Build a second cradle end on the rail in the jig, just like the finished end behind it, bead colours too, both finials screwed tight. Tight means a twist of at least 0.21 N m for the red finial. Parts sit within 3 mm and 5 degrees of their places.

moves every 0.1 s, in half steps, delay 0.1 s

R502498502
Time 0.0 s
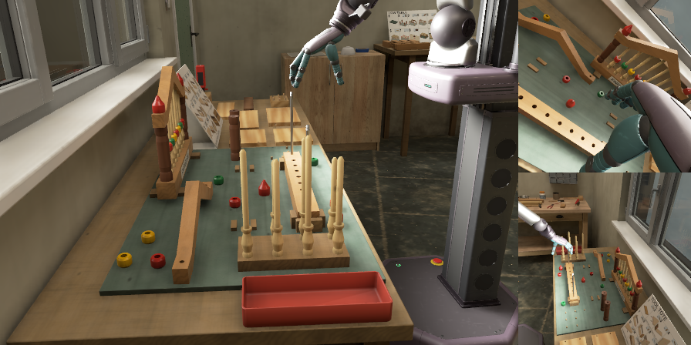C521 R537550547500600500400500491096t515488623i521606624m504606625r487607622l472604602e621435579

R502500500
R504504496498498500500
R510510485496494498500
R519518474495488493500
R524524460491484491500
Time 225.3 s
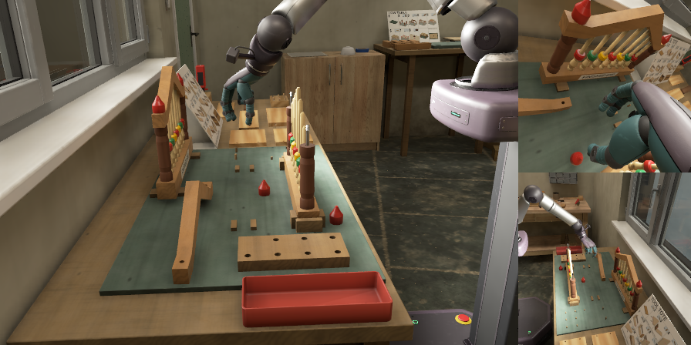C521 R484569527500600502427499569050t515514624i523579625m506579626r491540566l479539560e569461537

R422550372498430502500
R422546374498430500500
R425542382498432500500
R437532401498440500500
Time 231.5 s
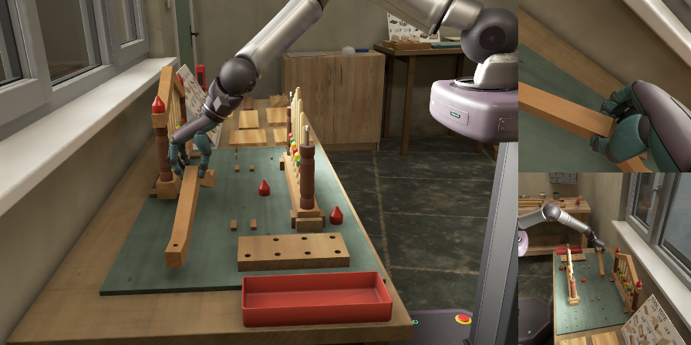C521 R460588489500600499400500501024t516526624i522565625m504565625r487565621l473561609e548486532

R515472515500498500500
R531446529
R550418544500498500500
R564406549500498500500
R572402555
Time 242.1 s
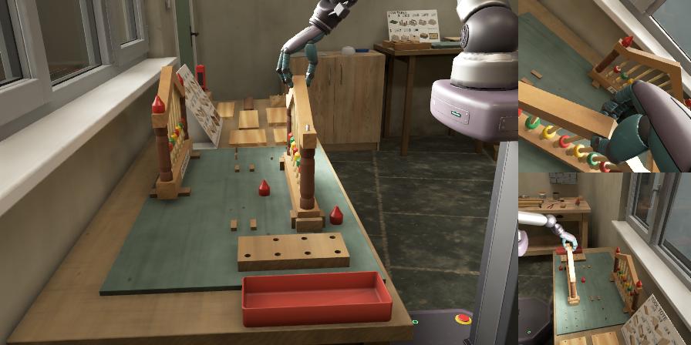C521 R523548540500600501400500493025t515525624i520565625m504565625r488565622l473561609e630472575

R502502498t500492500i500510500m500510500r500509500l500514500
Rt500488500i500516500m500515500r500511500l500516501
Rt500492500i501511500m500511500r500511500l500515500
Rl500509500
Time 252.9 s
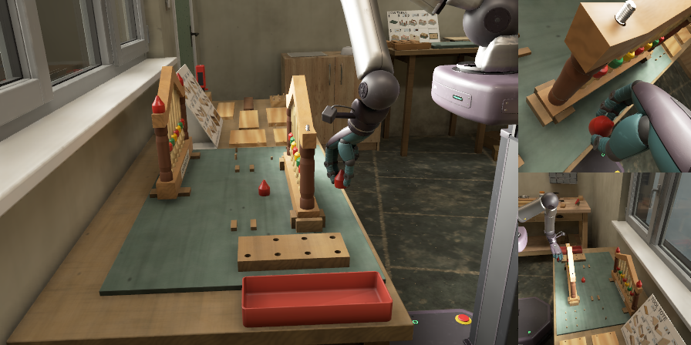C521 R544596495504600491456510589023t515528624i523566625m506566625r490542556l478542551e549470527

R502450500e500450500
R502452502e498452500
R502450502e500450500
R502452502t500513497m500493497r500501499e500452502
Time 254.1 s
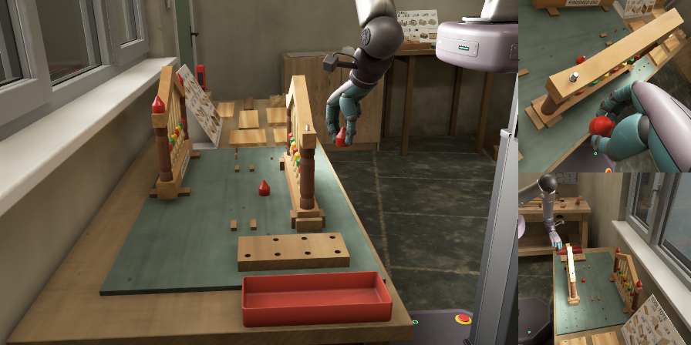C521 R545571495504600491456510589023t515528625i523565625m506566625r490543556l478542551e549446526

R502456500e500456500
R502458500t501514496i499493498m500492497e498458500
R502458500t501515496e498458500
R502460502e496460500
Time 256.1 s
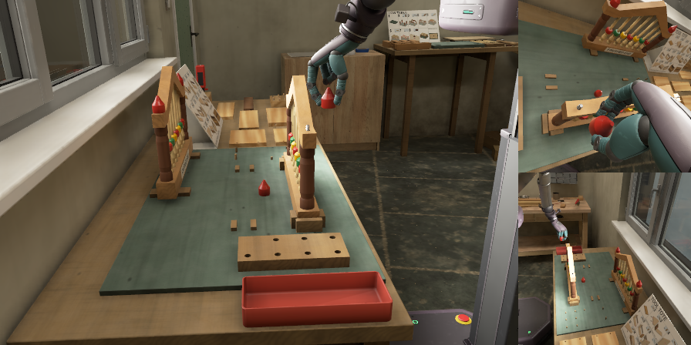C521 R536550494507600495420509560023t515528624i523565625m506566625r490543556l478542551e556421529

R448516494500444502500
R460524496500454500500
R476528497500468502500
R492522498500482502500
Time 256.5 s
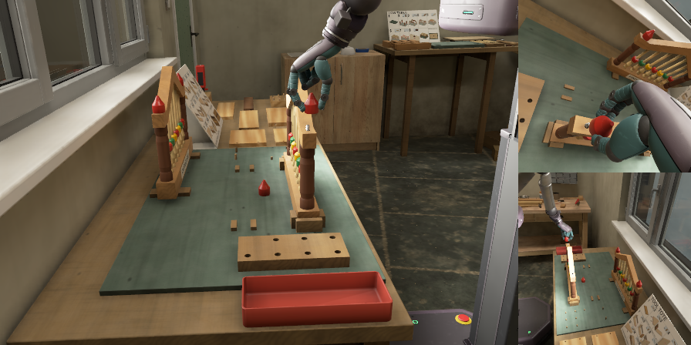C521 R526553492508600498404508526023t515528624i523565625m506566625r490543556l478542551e556422531

Re493516514
hold
hold
hold
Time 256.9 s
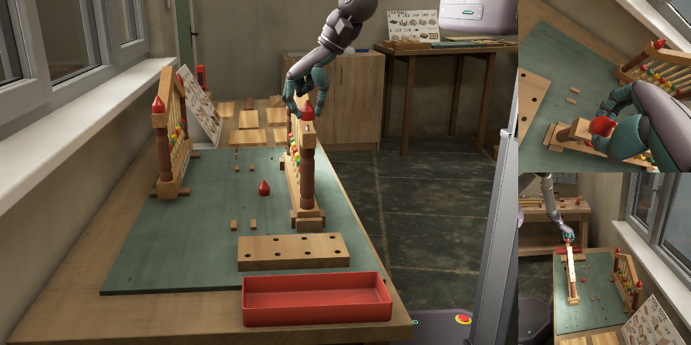C521 R525556492508600499402508518023t515528624i523565625m506566625r490543556l478542551e555425533

R502502504494500500500
R502506506490500500500
R502512506490500500500
R502518502
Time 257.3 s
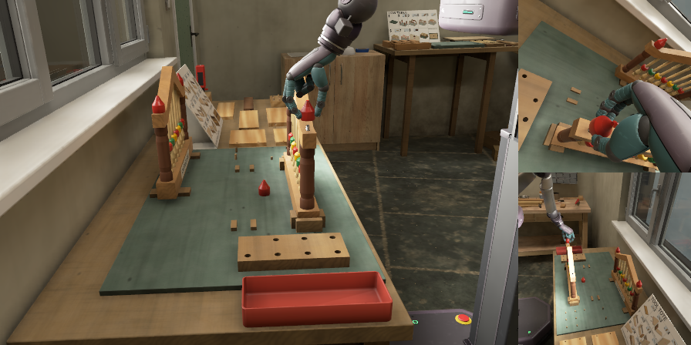C521 R525556492508600498402508518023t515528624i523565625m506566625r490543556l478542551e555426535

R502518500
R502518500
hold
hold
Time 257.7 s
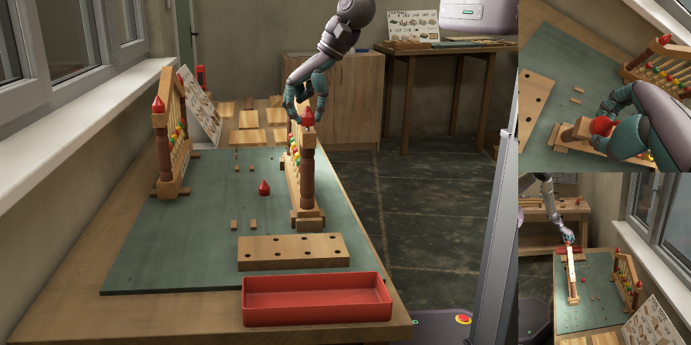C521 R525559492508599494402509518023t515528624i523565625m506566625r490543556l478542551e554430538

hold
hold
R502506500
R502510502
hold
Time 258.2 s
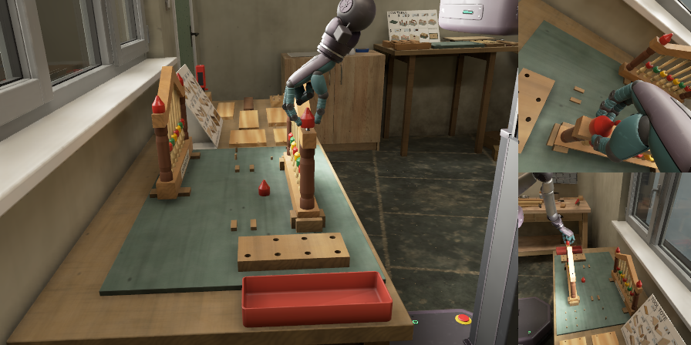C521 R525560492508600494402509518023t515528624i523565625m506566625r490543556l478542551e554431538

hold
hold
R502502504500540498500t502519494i499491497e487512485
R502502504500580498500t502520494m500491497
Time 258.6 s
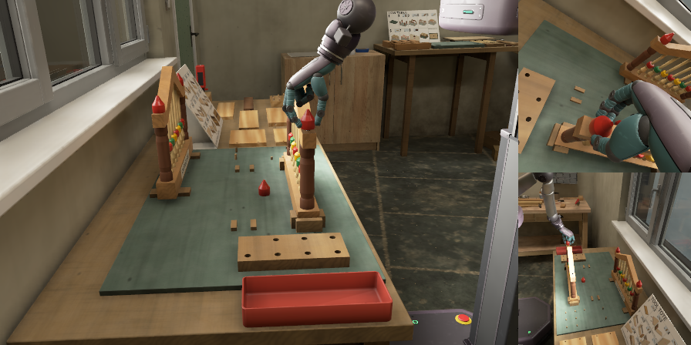C521 R525561492508600494402509518022t516528624i524565625m506565624r490543556l478542551e553431538

R504502504500616498500
R506502502500632500500i498492498e462542458
R508502502500640500500
R508502502500644498500
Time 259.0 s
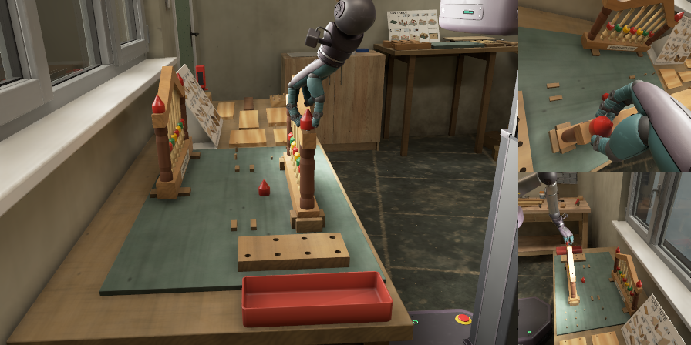C521 R524561492504599490427510567022t515527624i524564625m507565624r490543556l478542551e549435532

R508502502500646498500
R508502500500646498500e478554495
R508502500500644498500e484556507
R508502498500644498500e491552522
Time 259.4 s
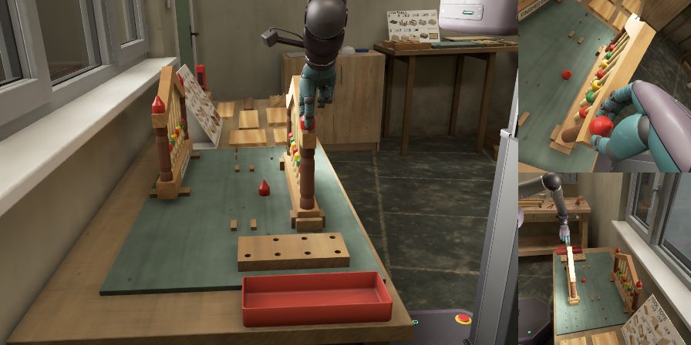C521 R525561493495599490503510599022t515527624i523564625m507565624r490543556l478542551e544443528

R506502498498644498500
R506502498498646498500
R504500498498646498500
R502500498498644498500
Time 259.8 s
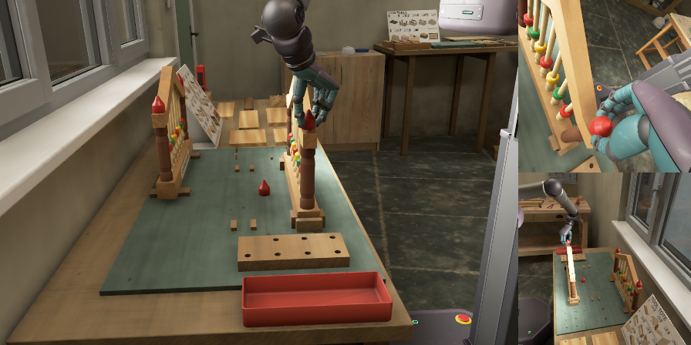C521 R525561493489599498584510554022t515528624i523564625m507565624r490543556l478542551e543451533

R502502498498644498500
R500502498498644500500
R502502498500646500500
R500502498500644500500
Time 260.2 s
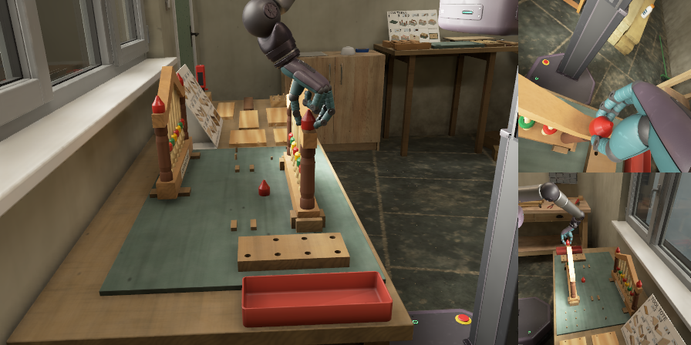C521 R525561493492599506596510472022t515527624i523564625m507565624r490543556l478542551e547454544

R500502500498636500500e558496581
R500502500498620500500t502516496i499494498m499494498e560504579
R502502500498582500500t501505499i500498500m500498500
R502500500t500499500i500501500m500501500
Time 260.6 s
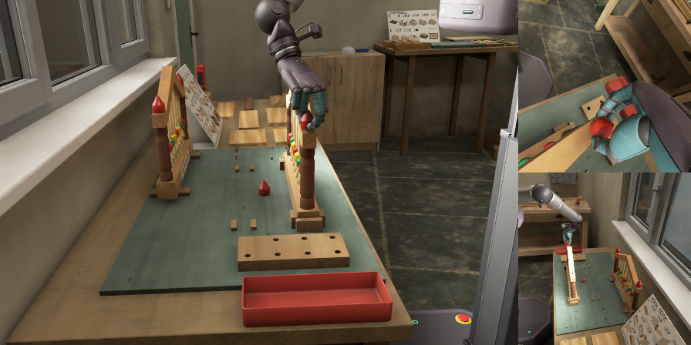C521 R525561492499599510549509413022t515527624i523564625m506565624r490543556l478542551e557453557

Rt501497500i500504500m501503500
Rt501495500i500506500m500505500
Rt500490500i500511500m500511500r500500503l500499504
Rt500492500m500508501r500499503l500499503
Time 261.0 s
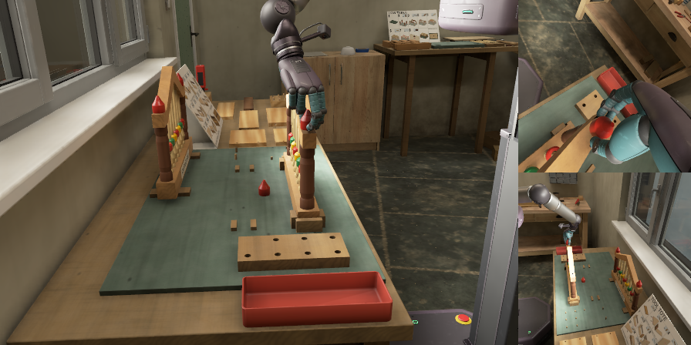C521 R525561492500600510539509409031t515523624i523569625m507570625r490543556l478542551e560454561

Rt500496500r500498507l501498506
Ri500501500r500499503l500499503
Rl500500503
R502500500500496500500r500500502l500500502
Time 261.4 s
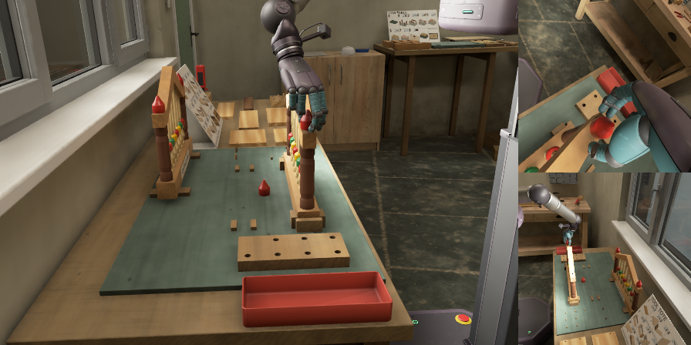C521 R525561493500600510539509409044t515517624i523576625m507576625r490541562l478540557e560454561

R502498500500468500500
R504498500500432502500
R502496500500396502500r500500502l501500501
R504498500500374502500r500500502
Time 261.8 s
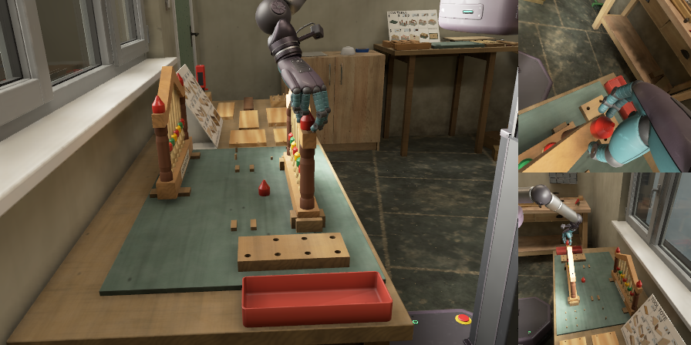C521 R525561493497600509560509420044t515517625i523576625m507576625r490541563l478539558e558455559

R504496500500362502500
R504496502498358502500r500499501
R502496502498356500500
R502496504500356500500
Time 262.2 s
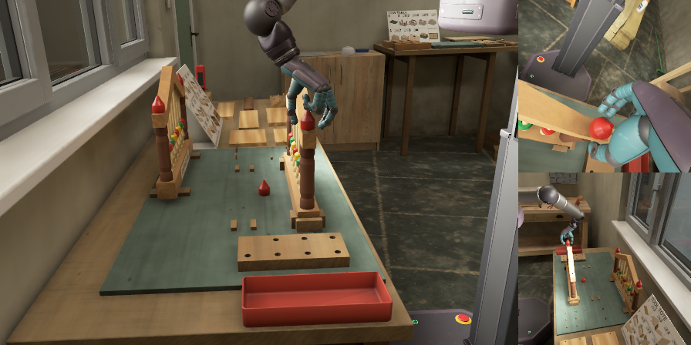C521 R525561493490599502599510489044t515517625i523576625m507576625r490540565l479539559e549457548

R502496502500356500500
R500496502500356500500
R500498504500356500500
R498498504500356500500e495466470
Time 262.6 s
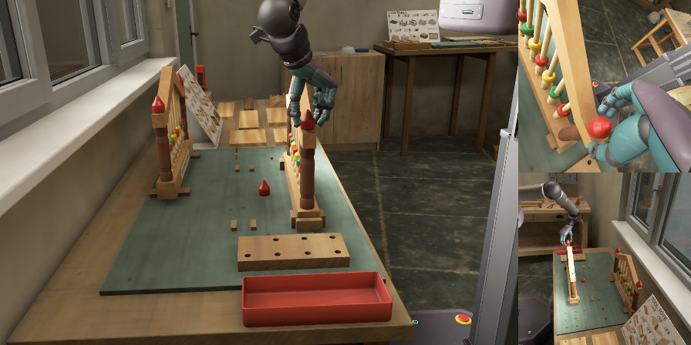C521 R525561493492599493573510568044t515517625i523576625m507576625r490540566l479539559e544454537

R500498504500358500500
R500496502500358500500
R500496502500358500500
R500498500500358500500e522454511
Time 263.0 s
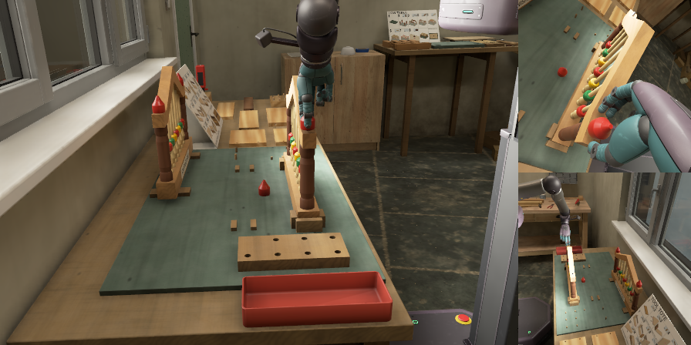C521 R524561493499599489507511599044t515517625i523576625m507576625r490540566l479539559e544447533

R500498500500358502500
R502498498500358502500e534456536
R502498500500358502500
R504498498500360500500e546460550
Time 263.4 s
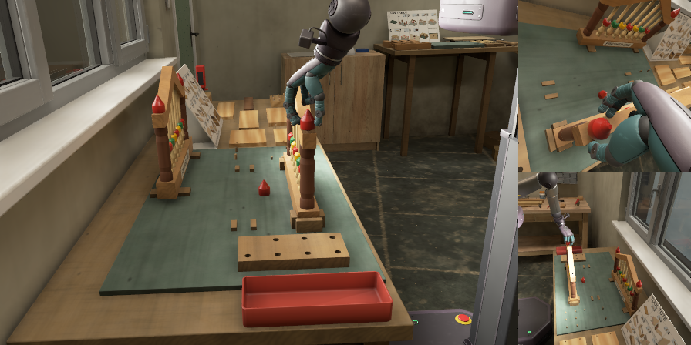C521 R524560493507599492430511570044t515517625i523576625m507576625r490540566l479539559e549439536

R504500500500372500500
R504500500498390500500t500505500i500496501m500495500
R504500502498430502500
R504498502498466502500t500505500i500495500m500494500
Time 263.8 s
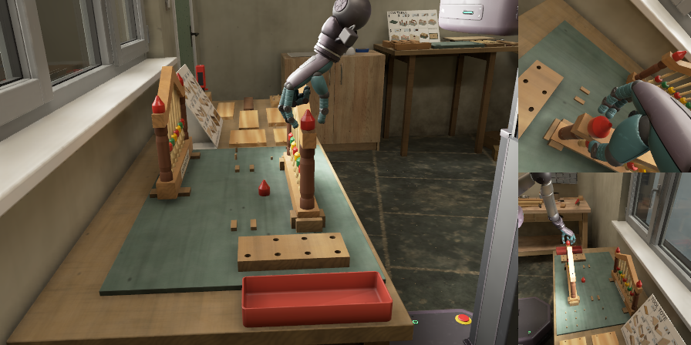C521 R525561493511599501401511493040t515519625i523574626m507574626r490540566l479539559e556432543

Rt500505500i500493500m500494500
R502498500i500494500m500494500
Rt500504500i500494500m500494500
Rt499505500i500499500m500494500
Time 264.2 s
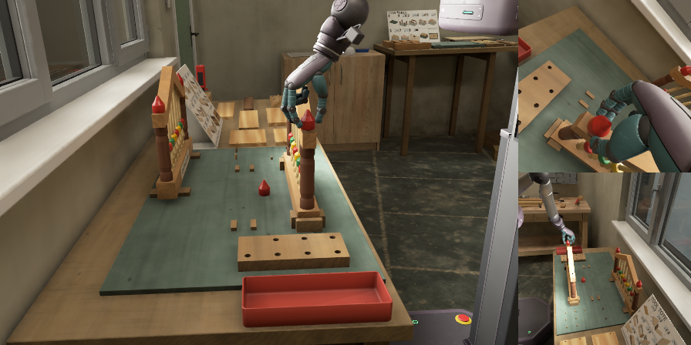C521 R525560493510599501402510485028t516525625i524568626m507567626r490540566l479539559e558432545

Rt499502500m500500499
Rt500507498i500494498m499497498
Rt501514496i499489497m499493497r500500497l500500497
Rt502513496m499492497
Rt502514497m500493498r500500497l501500497
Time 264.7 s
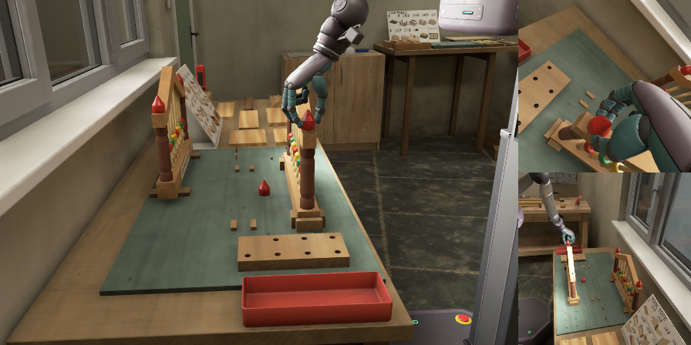C521 R525560493510600501402510485024t515527624i524567626m506565625r490540565l479540559e558432545

Rt502514496i499490497r500500497l501501498
Ri498489497l501501498
Rt502516495m500493497r500500497l500500498
Rt502517495i498488497r500501497l500500498
R502498498500504498500t502519495i498487497m500492497l500500498
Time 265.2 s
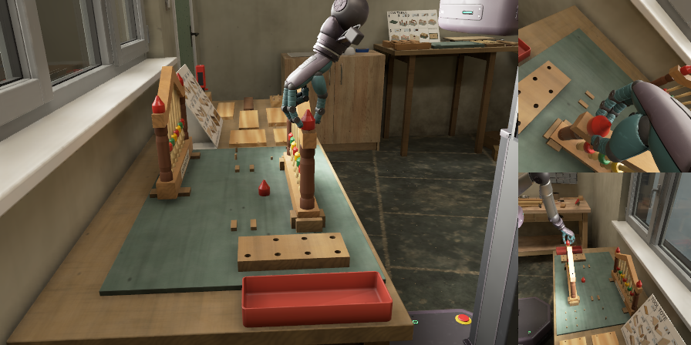C521 R525560493510600501402510485023t515527624i524566626m506564625r490540560l479540554e558432546

R502498500500532498500t502519494r500501498l500501498
R500500500500566500500r500501498l500501498e475516477
R502500500500600500500
R502500500500622500500e456536458
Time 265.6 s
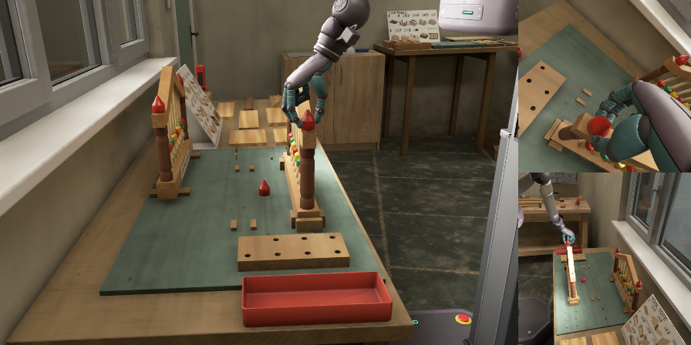C521 R525560493510599500401510495023t514527624i524566626m506564625r490541558l478541552e556433544

R502498500500634498500t505520494r499501499
R504498500500640498500e458546456
R506498500500640498500
R508498500500640498500
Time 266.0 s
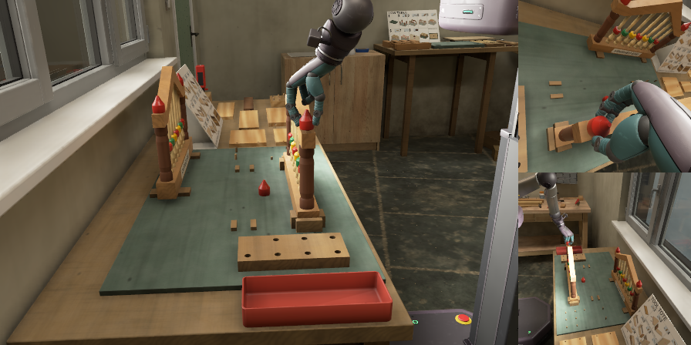C521 R524561493507599492428510569022t514527624i524565626m506563625r490542556l478541551e549439536

R508498500500640498500e477550485
R506498500500640498500e482554495
R504498500500640498500
R502498500500640498500
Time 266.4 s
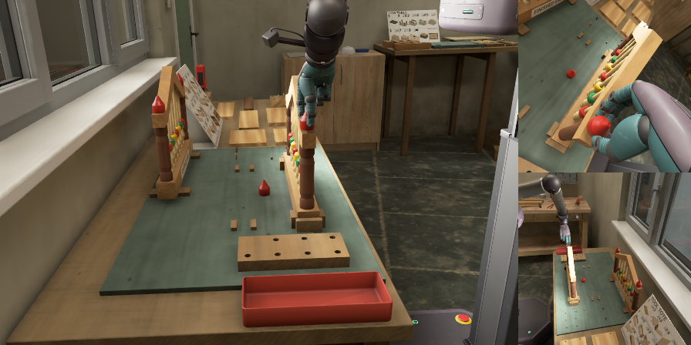C521 R525561493499599489503511599022t514527624i524565626m506563625r490542556l478541551e544447533

R502498500498640498500
R502498502498640498500
R502498502498640500500
R502498502500640500500e523528559
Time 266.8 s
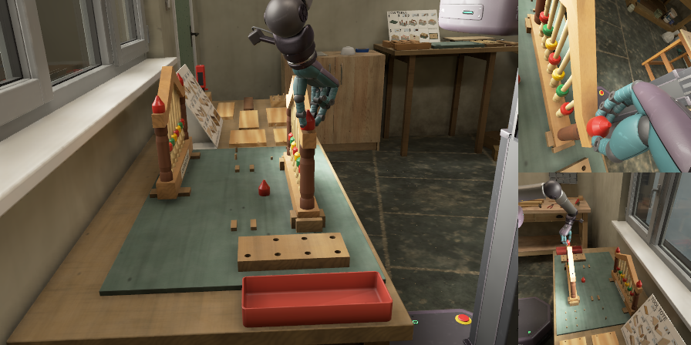C521 R525561492493599493568510572022t514527624i524565626m506563625r490542556l478541551e544454537

R500498502500640500500
R500498502500642500500t506520494i498488496r500501500
R500498504498642500500
R502498504498642500500
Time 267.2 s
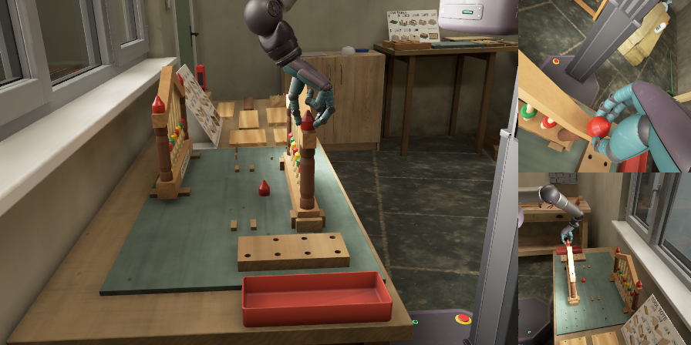C521 R525561492490599502599510488022t514527624i524565626m506563625r490542556l478541551e549457547

R502498504500640500500
R500498504500638500500
R500498504500626500500
R500498504500608502500t504515496i499491497m500495498
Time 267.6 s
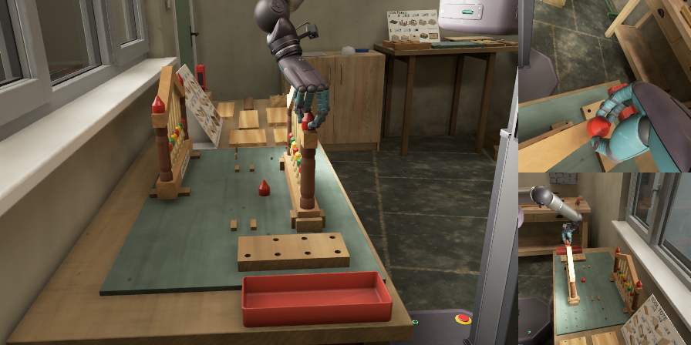C521 R525561492494600508565510425022t515527624i523565626m506563625r490543556l478541551e558455559

R502498502500572502500t501505499i500497499m500498499
R502498502t500499500i500501500m500501500
Rt500497500i499503500m500503500
Rt500495500i499505500m500505500
